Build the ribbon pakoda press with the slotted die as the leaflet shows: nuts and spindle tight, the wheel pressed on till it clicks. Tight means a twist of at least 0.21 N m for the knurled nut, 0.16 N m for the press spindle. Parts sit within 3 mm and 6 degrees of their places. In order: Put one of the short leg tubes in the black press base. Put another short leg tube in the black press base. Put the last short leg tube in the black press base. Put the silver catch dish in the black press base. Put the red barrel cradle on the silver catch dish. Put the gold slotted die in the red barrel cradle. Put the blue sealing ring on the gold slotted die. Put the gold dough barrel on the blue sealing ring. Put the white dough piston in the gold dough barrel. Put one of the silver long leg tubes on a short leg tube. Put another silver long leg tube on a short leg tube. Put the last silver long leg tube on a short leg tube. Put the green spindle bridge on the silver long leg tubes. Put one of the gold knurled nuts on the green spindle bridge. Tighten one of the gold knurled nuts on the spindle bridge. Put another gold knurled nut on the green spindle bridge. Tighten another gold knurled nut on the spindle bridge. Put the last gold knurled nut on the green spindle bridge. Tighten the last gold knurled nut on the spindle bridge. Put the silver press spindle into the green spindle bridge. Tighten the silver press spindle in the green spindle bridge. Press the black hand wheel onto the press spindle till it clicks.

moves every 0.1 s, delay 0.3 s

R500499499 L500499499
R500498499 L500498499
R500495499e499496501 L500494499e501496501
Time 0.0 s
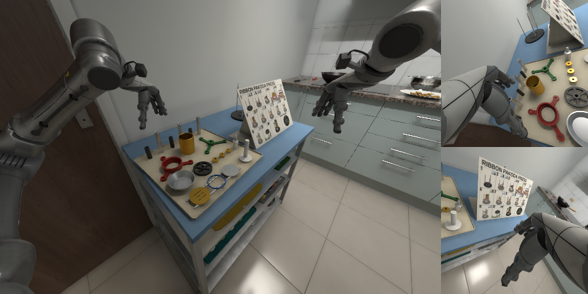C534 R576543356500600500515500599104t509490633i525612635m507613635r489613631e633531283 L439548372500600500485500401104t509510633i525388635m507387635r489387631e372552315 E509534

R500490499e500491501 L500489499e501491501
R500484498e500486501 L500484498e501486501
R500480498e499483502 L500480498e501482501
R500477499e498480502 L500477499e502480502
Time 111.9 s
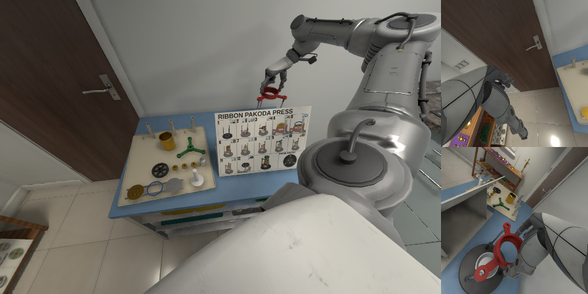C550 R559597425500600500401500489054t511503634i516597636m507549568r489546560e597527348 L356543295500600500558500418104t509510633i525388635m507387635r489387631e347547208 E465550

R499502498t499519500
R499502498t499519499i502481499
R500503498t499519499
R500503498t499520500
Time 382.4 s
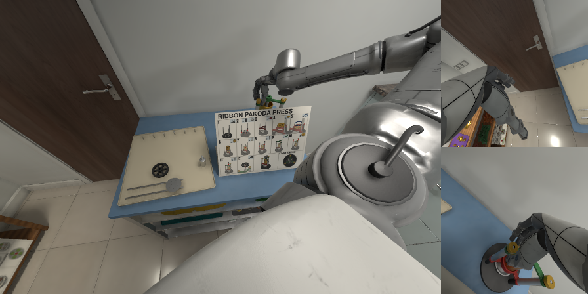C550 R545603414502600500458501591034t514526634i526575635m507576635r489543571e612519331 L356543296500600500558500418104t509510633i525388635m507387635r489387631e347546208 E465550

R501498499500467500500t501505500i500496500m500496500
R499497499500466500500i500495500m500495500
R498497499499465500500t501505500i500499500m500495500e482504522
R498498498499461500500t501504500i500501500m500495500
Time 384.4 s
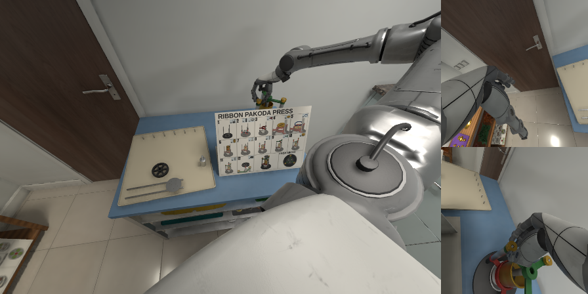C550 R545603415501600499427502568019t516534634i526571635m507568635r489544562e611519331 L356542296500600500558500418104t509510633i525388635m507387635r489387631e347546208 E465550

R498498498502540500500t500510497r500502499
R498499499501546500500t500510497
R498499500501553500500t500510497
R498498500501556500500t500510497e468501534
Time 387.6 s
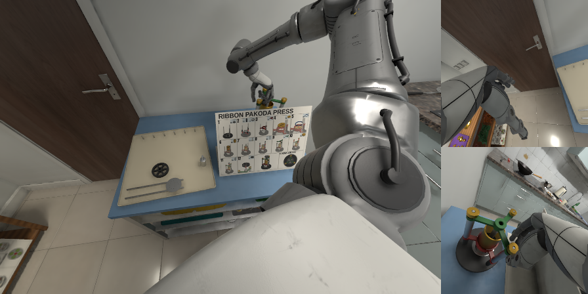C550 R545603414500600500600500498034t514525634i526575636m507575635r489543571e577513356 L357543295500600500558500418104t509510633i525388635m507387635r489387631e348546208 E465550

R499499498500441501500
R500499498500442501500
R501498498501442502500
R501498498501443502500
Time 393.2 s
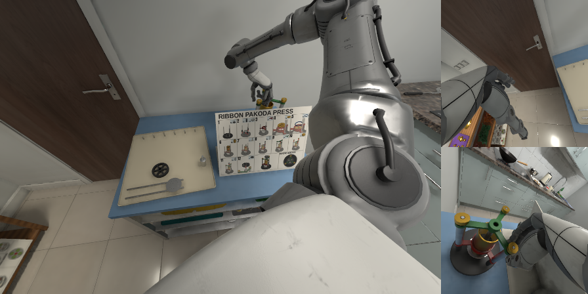C550 R545603414500600500590500456034t514525634i526575636m506576635r489544571e566513360 L356543295500600500558500418104t509510633i525388635m507387635r489387631e348546208 E465550

R500500499500453500500
R500498497500444500500e538503486
R501498497500444500500e548512482
R501499498501444501500
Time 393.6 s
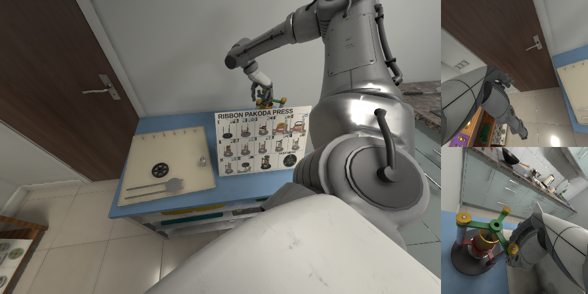C550 R545603414500600500597500478034t514525634i526575636m506576635r489544571e571512358 L356543295500600500558500418104t509510633i525388635m507387635r489387631e347546208 E465550

R501499499501443501500
R500499499500443501500
R500499498500444501500t500501501i500497500
R501499498501443501500t501504501i500494500m501496501
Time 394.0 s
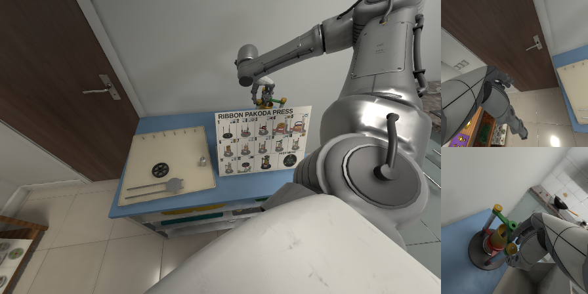C550 R545603414501600499583500556034t514525634i526575636m506576635r489544571e591516349 L356542295500600500558500418104t509510633i525388635m507387635r489387631e347546208 E465550

R501499498501443502500t501505500i500494500
R501498498500447502500t501506500i500494500m500496501
R502498498500451502500t501506500i500494500m500494500
R501498499501456502500i500498500m500494500
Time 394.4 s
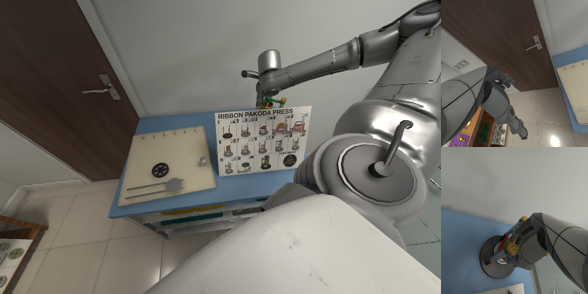C550 R545603414502600499513501599029t515527635i526571636m507575635r489544571e608519336 L356543296500600500558500418104t509510633i525388635m507387635r489387631e347546208 E465550

R501498500501463501500t500500499m500494499
R502498500500467501500t501505499i499495499m500498499
R501497499500474501500t501510497i499492498m500497498r500500498
R500497498500497501500t501513497i498489497m500496498r500500497
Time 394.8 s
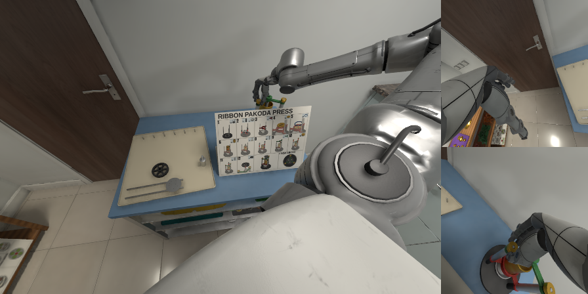C550 R545604414501600499447501585022t515531635i526569636m507569636r489544571e612519331 L356543296500600500558500418104t509510633i525388635m507387635r489387631e347546208 E465550

R500498498500520500500t501513497r500500497
R500498497500530500500t501509498i498491497m500498499r500500497
R499498497501536500500t501510497r500500497
R499498498501542500500t501510497i498490497m499497499r500500497
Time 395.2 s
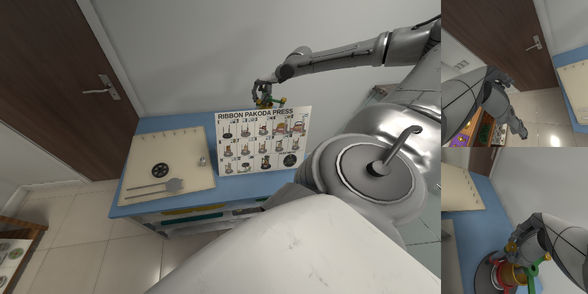C550 R545603414500600499432501573019t516533634i526569636m507568635r489544569e612519330 L356543296500600500558500418104t509510633i525388635m507387635r489387631e347546208 E465550

R498498498501547500500t501512497i498489497r500501497
R498498499501552500500t501512497r500501497e477497525
R498498499501555499500t501512497m500497499r500501497
R498497500501556499500t501512496i499490497r500501497
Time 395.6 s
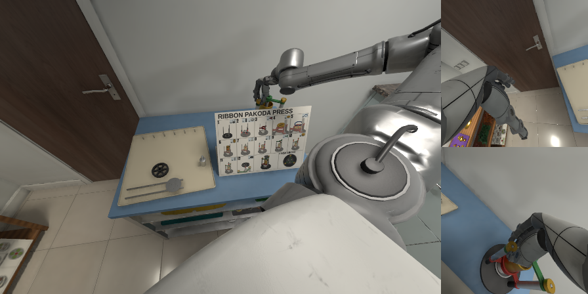C550 R545604414500600499482501598019t516533634i526569636m507568635r489544565e610520333 L356542296500600500558500418104t509510633i525388635m507387635r489387631e347546208 E465550

R499498500501557499500t501513496
R499498500500556498500t501513496i499491497m500499499r500501499e451494536
R499497500500556498500t501514497i498492498r500501499
R499497501500557498500t501514497
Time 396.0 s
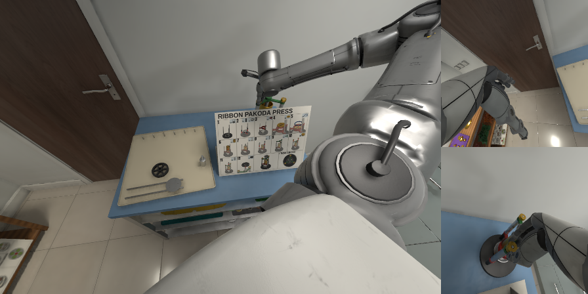C550 R545604414499600500558501581019t515532634i526567636m506566635r489545561e596518346 L356542296500600500558500418104t509510633i525388635m507387635r489387631e347546208 E465550

R499497501500553498500t501509498i499495499e455501524
R500498501500542499500t500502499i500499499
R500498501500532499500t500500499i501500499m500500501r500499501
R501498501500527499500t500499499i500500499m500501500
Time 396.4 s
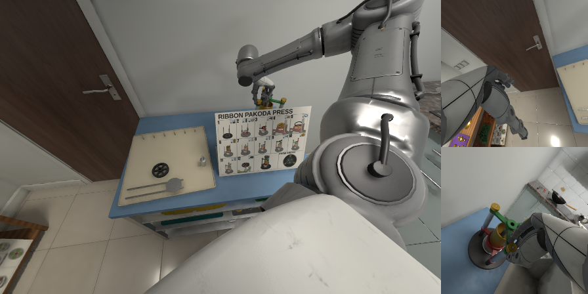C550 R545604414499600500599501512019t515531635i526567636m506567634r489546560e579517357 L356543296500600500558500418104t509510633i525388635m507387635r489387631e347546208 E465550

R500499500500525499500i500501500m500501500e471492508
R501499499500517499500t500499500i500502500m500501499e473486505
R500496500t500497500i500504500m500504499
R500497499500501500500t499495500i500508500m500507500r500499504
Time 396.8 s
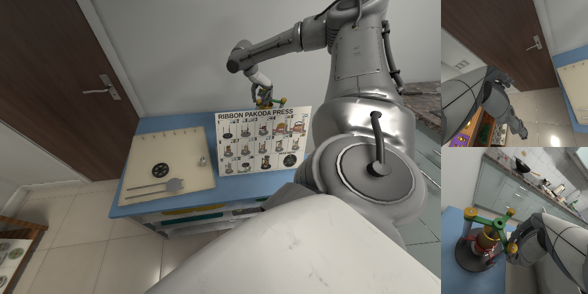C550 R545604414500600500594500465023t515529634i526568635m506568635r489545561e569517360 L356543295500600500558500418104t509510633i525388635m507387635r489387631e347546208 E465550

Rt499497500m500508500r500499506
Ri499504500m500504501r500498507
Rr500499506
R501499499500489500500m500499500
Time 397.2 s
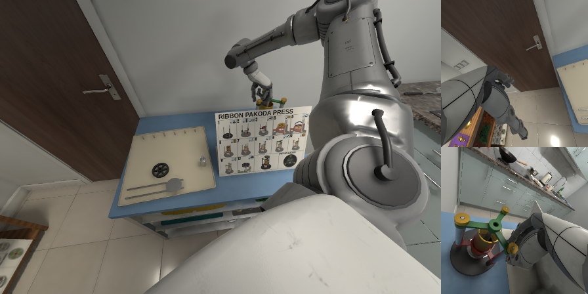C550 R545603414500600500590500456032t514526634i526574636m506574635r489545563e567514360 L356543295500600500558500418104t509510633i525388635m507387635r489387631e347546208 E465550

R501499498500468500500r500500503
R501499498500451500500
R500499497500445500500
R500498498501444500500
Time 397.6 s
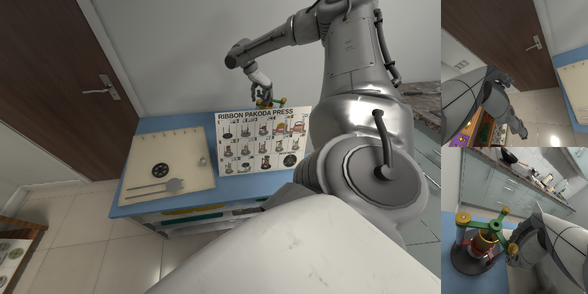C550 R545603414500600500595500467035t514525634i525576636m506576635r489543570e570514359 L356543295500600500558500418104t509510633i525388635m507387635r489387631e347546208 E465550

R500499499501443501500
R501500498500443501500
R501500498500443501500e549514468
R501499498500444501500t500503500i500497500m500498500
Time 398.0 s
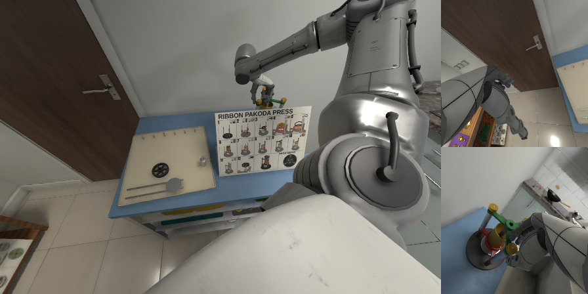C550 R545603415501600500589499546035t514525634i525576635m506576635r489543571e587514351 L356543295500600500558500418104t509510633i525388635m507387635r489387631e347546208 E465550

R501498498501444502500t501505500i500495500m500496500
R501498498501445502500i500495500
R501498499500449502500t501504500i500495500m500496500
R501498499500453502500t501504500i500495500m500496500
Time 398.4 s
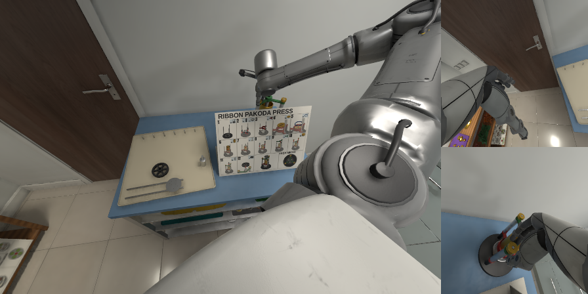C550 R545603414502600499526501597032t515527634i525575636m506575635r489543571e606519337 L356542296500600500558500418104t509510633i525388635m507387635r489387631e347546208 E465550

R501498500500459502500i500499499m500496500
R501498500501464501500t501503500m500501500
R501498500501468501500i500496499m501500500
R500497499t500506498i499493499m500498499r500501497
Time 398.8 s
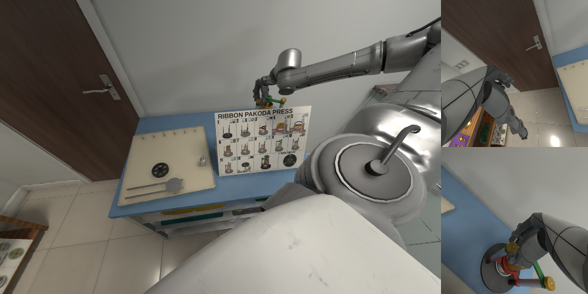C550 R545604414502600499454502589023t515532634i526570636m506571635r489543571e612519331 L356542296500600500558500418104t509510633i525388635m507387635r489387631e347546208 E465550

R500497499500507501500t500509497i499490498m500495498r500500497
R500498498499525500500t500507498i499493499m500497499r500500497
R500498497500533500500t500507499i499493499m500498500r500500497
R499498497501539500500t500508498i499492498m500498500r500500497
